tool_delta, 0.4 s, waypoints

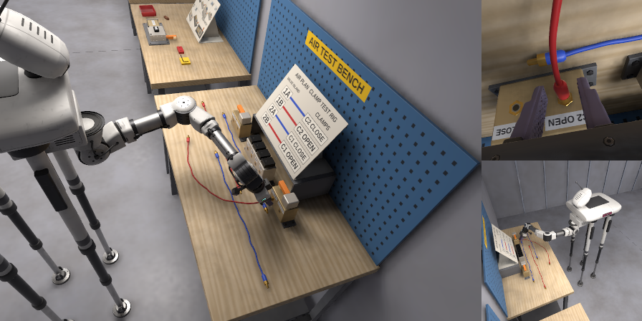R 212 962 726, 49 85 18, -34 0 94, 36. Base. Camera 1880, 8 72 69, 99 -11 0

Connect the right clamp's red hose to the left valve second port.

R506544424491501484500 B500500500
